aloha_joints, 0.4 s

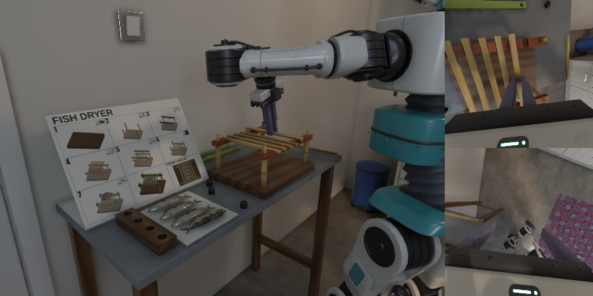R joints 101 67 -78 126 -73 105 -68, 340 -272 263, 0 0 -100, -77 -64 0, 128. L joints 69 81 -68 124 93 -76 74, 388 294 152, 15 -25 -96, 50 -81 29, 14. Torso joints 380. Base. Camera -530 732 412, 92 -25 -31, -27 -96 0
[1.201, 1.421, -1.193, 2.169, 1.616, -1.326, 1.283, 0.11, 1.766, 1.161, -1.355, 2.195, -1.268, 1.837, -1.184, 1.00, 0.380, 0.000, 0.000, 0.000]

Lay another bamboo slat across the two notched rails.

[1.199, 1.399, -1.198, 2.162, 1.594, -1.358, 1.300, 0.00, 1.766, 1.161, -1.356, 2.194, -1.269, 1.837, -1.185, 1.00, 0.380, 0.000, 0.000, 0.000]
